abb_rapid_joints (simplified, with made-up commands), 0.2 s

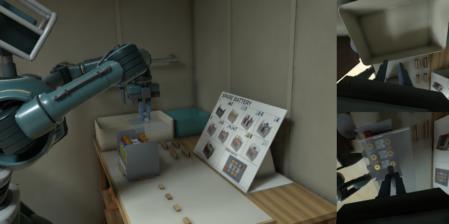R joints 116 -1 -102 74 -62 86 -17, 442 73 1010, 0 -1 -100, 100 -2 0, 13. L joints 110 68 -97 85 97 -102 -99, 461 443 1000, 0 -1 -100, 90 -44 0, 28. Torso joints 323. Base. Camera 158 -999 1289, 32 92 -23, 94 -34 -5
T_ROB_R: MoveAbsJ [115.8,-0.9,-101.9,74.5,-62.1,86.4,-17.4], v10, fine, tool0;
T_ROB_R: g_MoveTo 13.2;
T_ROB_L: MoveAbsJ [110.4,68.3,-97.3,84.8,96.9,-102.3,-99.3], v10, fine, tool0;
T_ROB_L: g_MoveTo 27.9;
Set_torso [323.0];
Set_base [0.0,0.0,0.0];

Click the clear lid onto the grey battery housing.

T_ROB_R: MoveAbsJ [115.0,-6.0,-101.1,72.9,-62.0,85.1,-14.4], v300, fine, tool0;
T_ROB_R: g_MoveTo 0.2;
T_ROB_L: MoveAbsJ [110.4,68.3,-97.3,84.8,97.0,-102.3,-99.2], v10, fine, tool0;
Set_base [-0.2,0.1,0.0];
